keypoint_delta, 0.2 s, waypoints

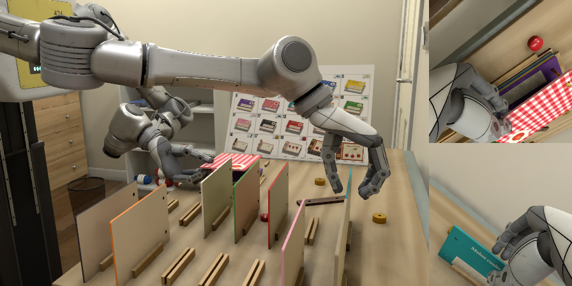R 223 245 624, 0 100 0, 96 0 -29, 24, tips 15 31 134, 25 71 136, 7 71 135, -12 72 131. L -25 287 903, 93 -4 -36, -2 -100 5, 0, tips 17 -41 134, 25 -56 135, 6 -56 135, -11 -54 132. Base. Camera 1198, -1 25 97, 100 4 0

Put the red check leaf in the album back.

R500500500t500500500i500500500 L500501501501496501500505500t498484495i499506498m501502498r500505498 B500500500
